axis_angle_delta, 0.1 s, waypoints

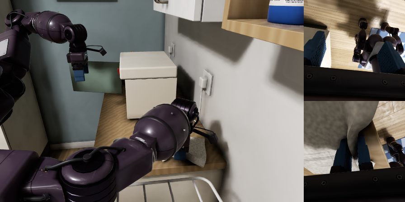R 896 -6 816, 0 1 -100, -31 -95 -1, 15. L 533 351 1002, 0 0 -100, 0 -100 0, 94. Camera 728 -550 1292, 11 89 -44, 99 -13 0

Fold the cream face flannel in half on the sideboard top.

right position: -0.2 -0.4 -0.2; rotation: -0.90 0.42 0.07 0.7; gripper: 0.8
left position: 0.0 0.0 0.0; rotation: -0.88 -0.43 -0.21 0.2
